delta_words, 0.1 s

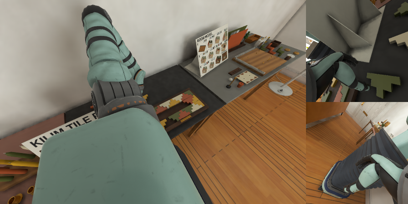R 308 570 -191, 0 100 0, -98 0 -20, 65, tips 13 1 105, 18 78 105, 3 78 105. L -128 571 372, 0 100 0, 9 0 100, 66, tips 13 0 105, 18 -79 105, 4 -78 105. Base. Head 66 54. Camera 635, -4 82 57, 100 5 0

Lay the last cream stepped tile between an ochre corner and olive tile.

R right 0 close 1t500500500i500500500m500500500 L left 57 away 5 cw 13 tipleft 1 open 1t500500500i500500500 B500500500
